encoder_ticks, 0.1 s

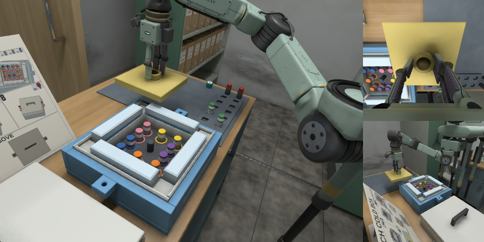R joints 55 109 -74 92 -71 104 43, 727 -48 977, 1 -1 -100, -1 -100 1, 46. Torso joints 580. Base. Camera 382 494 1260, 31 -75 -58, -87 -47 13
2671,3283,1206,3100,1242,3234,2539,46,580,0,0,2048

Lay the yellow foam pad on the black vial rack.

2654,3303,1231,3174,1292,3226,2644,40,580,0,0,2048
